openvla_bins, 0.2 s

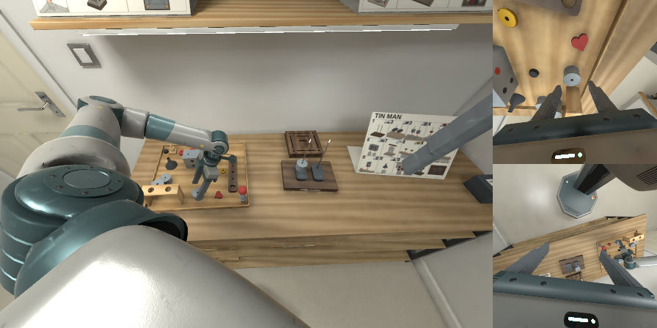R 297 27 266, -18 55 82, -92 -39 7, 128. L -211 105 833, -43 69 58, 38 72 -58, 68. Base. Head 36 51. Camera 1584, 0 -63 -78

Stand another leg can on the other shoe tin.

128 128 128 128 128 128 255 127 129 131 128 128 128 135 128 128 128 128 128
